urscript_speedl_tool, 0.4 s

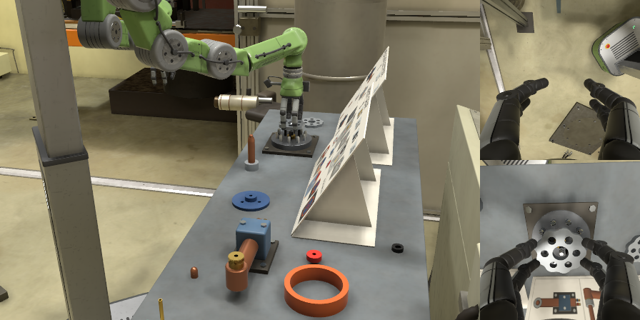R 151 612 1647, 0 100 0, 26 0 97, 68, tips 19 -43 146, 18 42 147, -18 41 146, -18 -42 147. L -307 581 2083, 0 100 0, -26 0 -96, 55, tips 19 45 147, 18 -26 146, -18 -59 147, -18 59 146. Base. Camera 699, -1 41 91, 100 2 0

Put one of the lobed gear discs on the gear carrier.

speedl(in_tool([0.003, 0.001, 0.011, -0.03, -0.01, -0.01]), a=5) # right
rq_move(147) # right
set_thumb([0.000, 0.000, 0.000]) # right
set_index([0.000, 0.000, 0.000]) # right
set_middle([0.000, 0.000, 0.000]) # right
set_ring([0.000, 0.000, 0.000]) # right
speedl(in_tool([0.000, 0.000, 0.000, 0.00, 0.00, 0.00]), a=5) # left
rq_move(144) # left
set_thumb([0.000, 0.000, 0.000]) # left
set_index([0.000, 0.000, 0.000]) # left
set_middle([0.000, 0.000, 0.000]) # left
set_ring([0.000, 0.000, 0.000]) # left
set_base([0.000, 0.000, 0.000])
